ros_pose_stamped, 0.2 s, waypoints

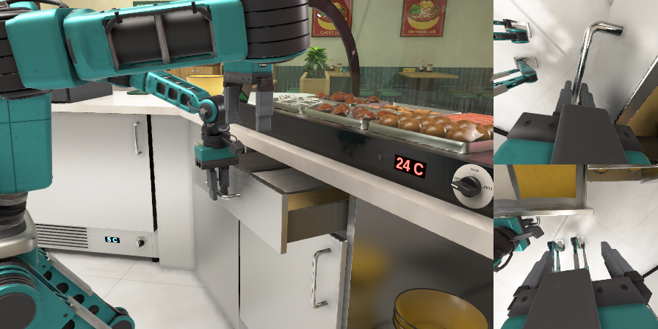R 439 -150 922, 0 0 -100, 0 -100 0, 94. L 478 26 715, 3 -1 -100, 99 -16 3, 18. Camera -16 -797 1053, 55 79 -27, 82 -57 0
right_pose: {position: {x: 0.4392, y: -0.1502, z: 0.9221}, orientation: {x: -1.000, y: 0.000, z: 0.000, w: 0.000}}
right_gripper: {position: 0.0940}
left_pose: {position: {x: 0.4780, y: 0.0255, z: 0.7148}, orientation: {x: 0.761, y: 0.648, z: 0.009, w: 0.015}}
left_gripper: {position: 0.0180}

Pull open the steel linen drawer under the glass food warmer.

left_pose: {position: {x: 0.4780, y: 0.0257, z: 0.7151}, orientation: {x: 0.761, y: 0.648, z: 0.009, w: 0.015}}
left_gripper: {position: 0.0000}
